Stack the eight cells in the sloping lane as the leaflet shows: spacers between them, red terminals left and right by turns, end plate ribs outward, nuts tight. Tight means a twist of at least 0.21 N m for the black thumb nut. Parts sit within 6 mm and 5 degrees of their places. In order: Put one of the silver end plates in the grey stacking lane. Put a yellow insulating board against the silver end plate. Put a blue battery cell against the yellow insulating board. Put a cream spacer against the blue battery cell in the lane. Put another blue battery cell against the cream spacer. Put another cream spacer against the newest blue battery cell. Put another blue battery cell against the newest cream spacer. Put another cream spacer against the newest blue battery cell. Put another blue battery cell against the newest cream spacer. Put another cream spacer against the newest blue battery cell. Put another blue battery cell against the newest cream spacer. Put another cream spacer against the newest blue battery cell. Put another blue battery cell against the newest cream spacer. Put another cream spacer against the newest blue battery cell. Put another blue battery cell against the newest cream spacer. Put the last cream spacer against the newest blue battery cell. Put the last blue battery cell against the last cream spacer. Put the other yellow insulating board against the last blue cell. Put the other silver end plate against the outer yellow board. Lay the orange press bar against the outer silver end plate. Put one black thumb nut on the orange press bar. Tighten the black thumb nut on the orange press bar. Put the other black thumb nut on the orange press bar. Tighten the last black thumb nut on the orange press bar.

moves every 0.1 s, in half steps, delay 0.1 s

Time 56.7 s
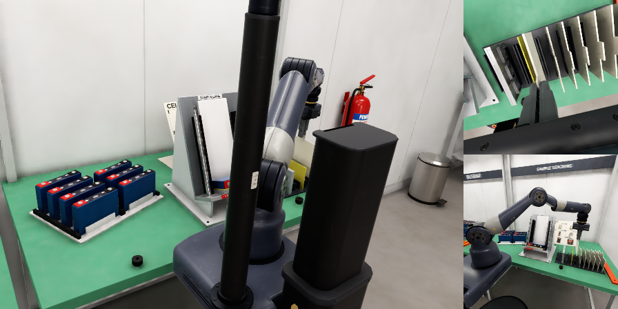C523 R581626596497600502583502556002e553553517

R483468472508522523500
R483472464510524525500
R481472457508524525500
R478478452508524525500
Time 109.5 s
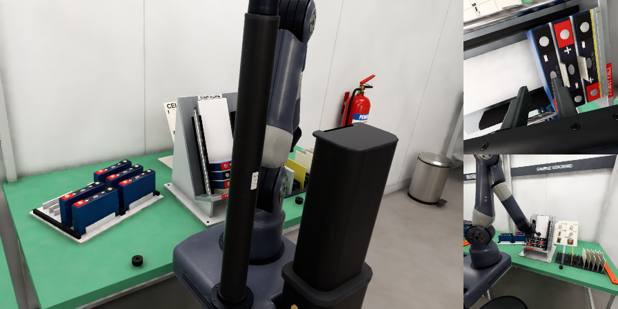C523 R520626536454558567533582453033e534514465

hold
R506496500497502503500
R514492502494508507500
R526488509489514511500
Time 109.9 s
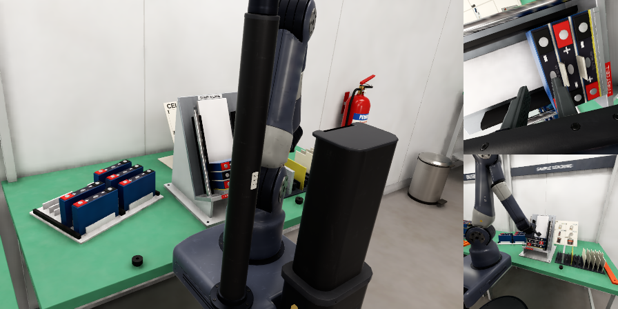C523 R521625535453558567531581451033e534514465

R538486519484520514497
R552488529481524517507
R560490539480526519497
R565494549481524517500
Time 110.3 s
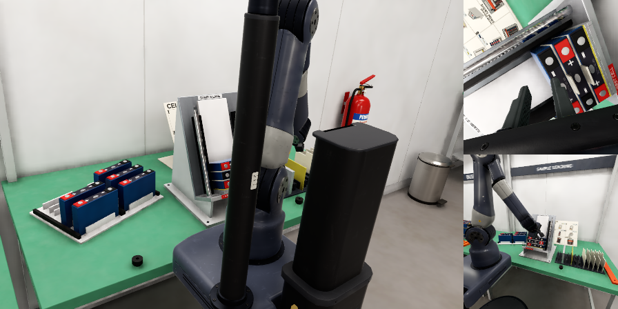C523 R530623540457561566513577438029e535514463

R571496557479526517497
R574502564479526517500
R574506570481526517497
R571512572481526516500
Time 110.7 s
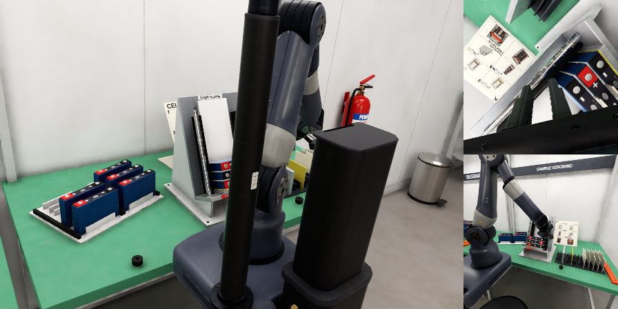C523 R545623553460566564492567426021e541516470

R570514569481524516500
R564514568481524516500
R566514570481526516500
R567514574481526516500
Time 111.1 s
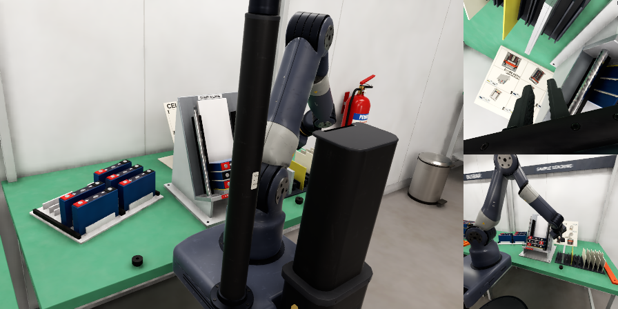C523 R560626569464571561470553420021e549523482

R568514575481526516503
R565516572481526516500
R564518568482526514497
R561520565482526514500
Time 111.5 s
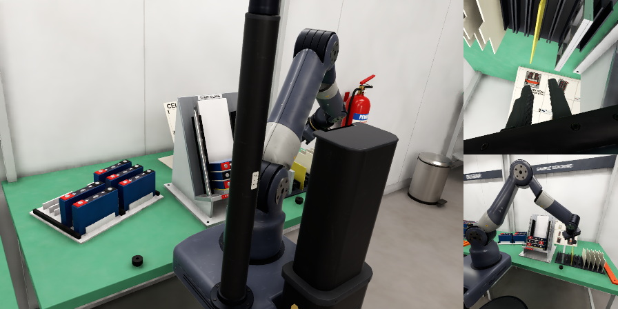C523 R575629585466575556450536421024e557532494

R557520564481528516500
R552520560479528515500
R546520552479526515500
R540522542482526514500
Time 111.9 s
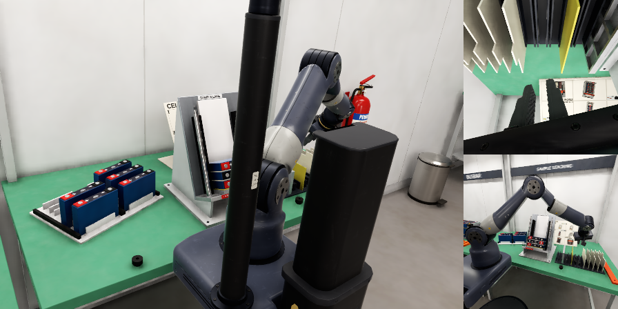C523 R587634598468580550432517429018e565545505

R535526532482526514500
R523532523485520510500
R513538514490516507500
R505538505495508503500
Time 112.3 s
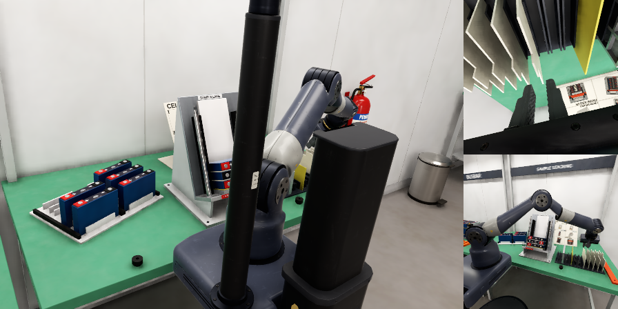C523 R594641605468584545420502440018e569559512

R500536500
R499532498
R499520498
R499510498
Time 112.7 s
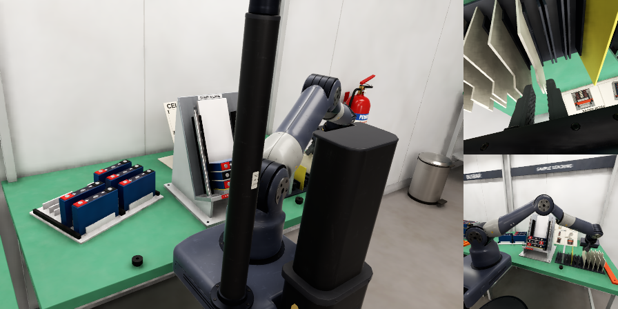C523 R594649606469584544419500442018e571564515

R499502498
hold
R499498498500502500482
hold
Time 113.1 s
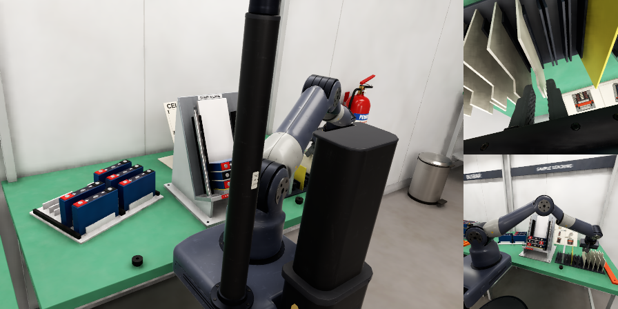C523 R594650605469584545419501442018e571564515

hold
hold
hold
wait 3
R499496498
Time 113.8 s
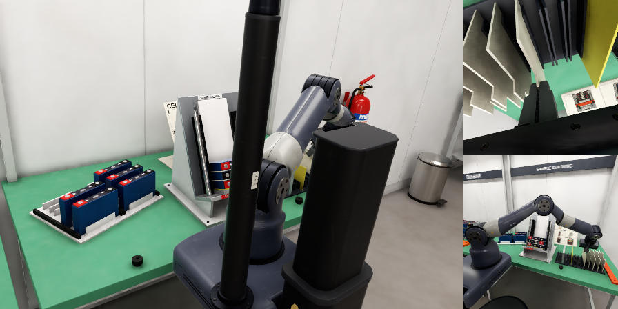C523 R594650605469584545418500442002e571564515

hold
hold
hold
R501488498
R499476498
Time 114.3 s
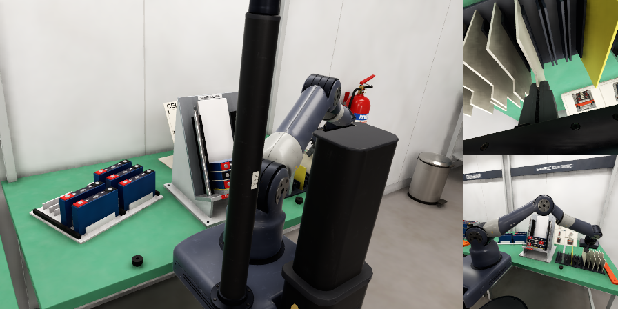C523 R594649605469584545418500442002e571564515

R498460499
R498450499
R498440499
R498438499
